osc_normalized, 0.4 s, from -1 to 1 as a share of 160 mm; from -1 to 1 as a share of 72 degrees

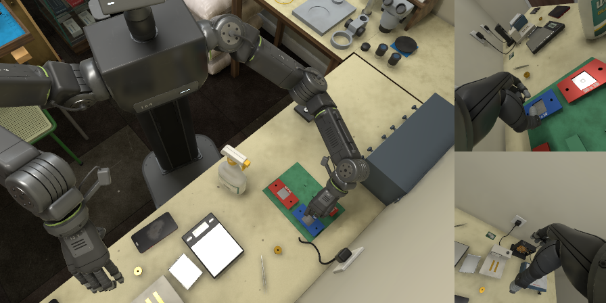R 514 -241 1283, 0 0 -100, 100 0 0, 81, tips 13 -10 103, 18 89 104, 3 89 105, -11 90 102, -24 88 86. L 553 291 897, -1 0 -100, -34 94 0, 11, tips 14 -23 91, 14 -56 92, 6 -36 62, -8 -33 55, -18 -33 50. Base. Camera 683 -76 1903, -39 19 -90, 44 90 0

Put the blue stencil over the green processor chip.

[0.000, -0.002, 0.000, 0.000, 0.000, 0.000, -1.00, 0.000, 0.000, 0.000, 0.000, 0.000, 0.000, 0.000, 0.000, 0.000, 0.000, 0.000, 0.000, 0.000, 0.000, 0.000, 0.098, -0.052, -0.056, 0.003, 0.000, -0.060, 0.75, 0.000, 0.000, 0.000, 0.000, 0.000, 0.000, 0.000, 0.000, 0.000, 0.000, 0.000, 0.000, 0.000, 0.000, 0.000, 0.000, 0.000, 0.000]
